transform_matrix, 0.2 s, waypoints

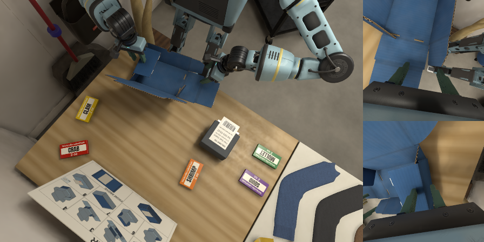R 346 -112 893, -3 18 -98, 15 -97 -19, 35. L 239 161 838, 8 -46 -88, -99 -15 -1, 70. Base. Camera 742 265 1766, -27 -10 -96, -48 88 4
right matrix: 0.988 0.153 -0.027 0.346 0.155 -0.971 0.184 -0.112 0.002 -0.186 -0.982 0.893; gripper: 0.035
left matrix: 0.130 -0.989 0.076 0.239 -0.873 -0.151 -0.464 0.161 0.470 -0.006 -0.882 0.838; gripper: 0.070
base: 0.000 0.000 0.000

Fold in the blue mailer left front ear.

right matrix: 0.988 0.149 -0.028 0.347 0.151 -0.974 0.170 -0.114 -0.002 -0.172 -0.985 0.887; gripper: 0.034
left matrix: 0.130 -0.989 0.075 0.234 -0.873 -0.150 -0.464 0.140 0.470 -0.005 -0.883 0.838
